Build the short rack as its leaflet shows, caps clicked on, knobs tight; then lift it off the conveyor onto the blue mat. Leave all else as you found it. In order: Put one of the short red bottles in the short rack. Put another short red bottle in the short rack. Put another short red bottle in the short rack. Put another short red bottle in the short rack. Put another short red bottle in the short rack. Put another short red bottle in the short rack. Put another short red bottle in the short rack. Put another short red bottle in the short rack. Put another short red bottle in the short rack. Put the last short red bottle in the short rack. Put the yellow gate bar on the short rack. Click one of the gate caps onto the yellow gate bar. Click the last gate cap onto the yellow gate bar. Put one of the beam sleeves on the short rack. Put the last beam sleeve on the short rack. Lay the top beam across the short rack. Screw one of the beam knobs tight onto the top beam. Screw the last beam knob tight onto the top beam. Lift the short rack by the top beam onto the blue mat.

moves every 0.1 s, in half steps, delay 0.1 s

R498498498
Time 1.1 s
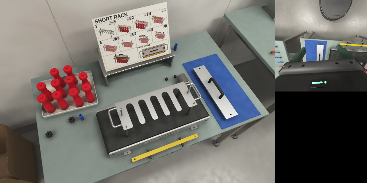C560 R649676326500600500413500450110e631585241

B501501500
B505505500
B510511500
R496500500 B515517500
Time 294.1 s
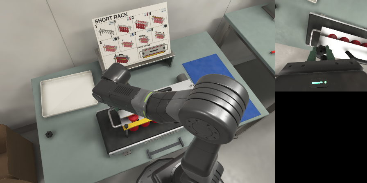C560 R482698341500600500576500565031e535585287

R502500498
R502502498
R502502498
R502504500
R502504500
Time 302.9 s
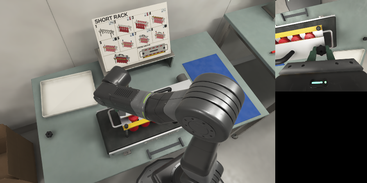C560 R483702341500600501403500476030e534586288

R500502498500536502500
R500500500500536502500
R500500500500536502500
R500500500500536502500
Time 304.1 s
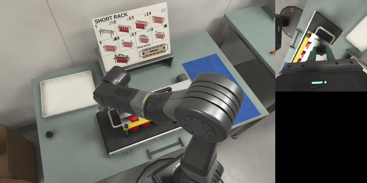C560 R483702341500600500417500555030e533586288

R500500500500538502500
R500500500500536502500
R500500500500536502500
R500500500500536502500
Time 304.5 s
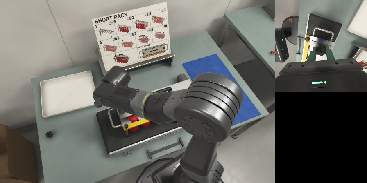C560 R483702341500600500436500577030e533586288

R500500500500536502500
R500500500500536502500
R500500500500536502500
R500500500500536502500
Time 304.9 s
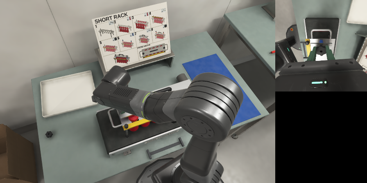C560 R483702341500600500459500591030e533586288

R500500500500536502500
R500500500500536502500
R500500500500536502500
R500500500500536502500
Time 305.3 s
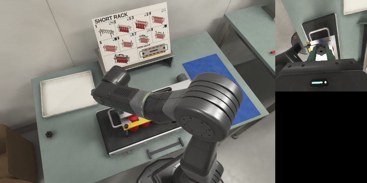C560 R483702341500600500486500599030e533586288

R500500500500536502500
R500500500500536502500
R500500500500536502500
R500500500500530502500
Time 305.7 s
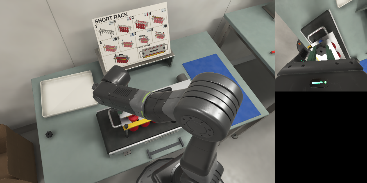C560 R483702341500600500513500599030e533586288

R500500500500520502500
R500500500500510502500
hold
hold
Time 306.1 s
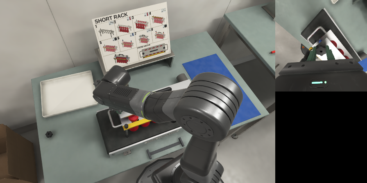C560 R483702341500600500529500596030e533586288

R500500500500500500517
hold
hold
hold
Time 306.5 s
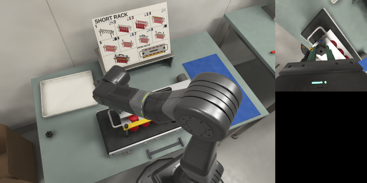C560 R483702341500600500530500595030e533586288

hold
R502498498
R502498498500498502500
R504500498500484502500
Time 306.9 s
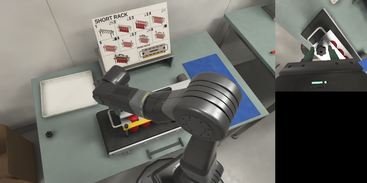C560 R482702341500600500530500595047e533586288

R504500498500470500500
R502500498502458500500
R500500500502448500500
R502500500500428500500
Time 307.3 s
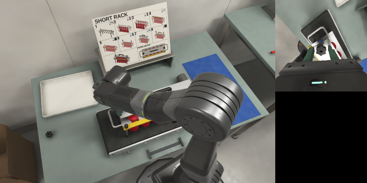C560 R483702341500600500510500600047e533586288

R502500498500408500500
R502500498500398500500
R502500498500396500500
R502500500500398500500
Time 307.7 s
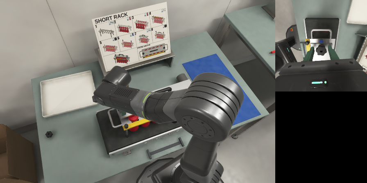C560 R483702341500600500447500585047e533586288

R502500500500398500500
R502498500500396500500
R502498500502396500500
R502498500502398500500
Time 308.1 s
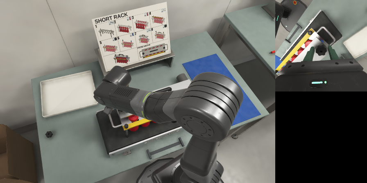C560 R483702341500600500403500523047e533586288

R502500500500398500500
R502500500500396500500
R502500500500396500500
R502498500500398500500
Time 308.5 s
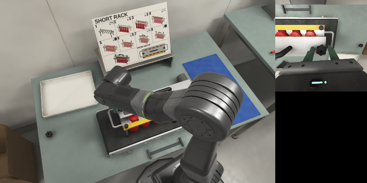C560 R483702341499600500415499448047e533586288

R500498500502398500500
R500498498502398500500
R502498498500396500500
R502500498500396500500
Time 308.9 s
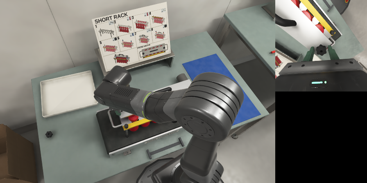C560 R483702341499600500476500403047e533586288

R502500498502398500500
R500498498502398500500
R500498500500396500500
R500500500500396498500
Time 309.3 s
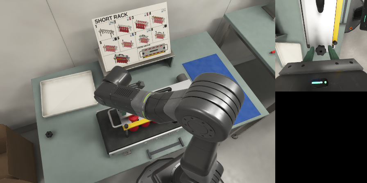C560 R483702341499600500552501415047e534586288

R502500500502398500500
R502498500500398500500
R502498500500400500500
R502500500500418500500
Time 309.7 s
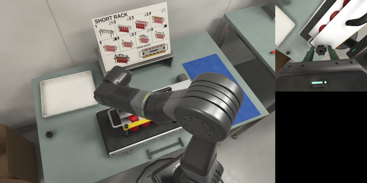C560 R483702341500600500597500476047e533586288

R502500498500442500500
R502498498500470500500
hold
hold
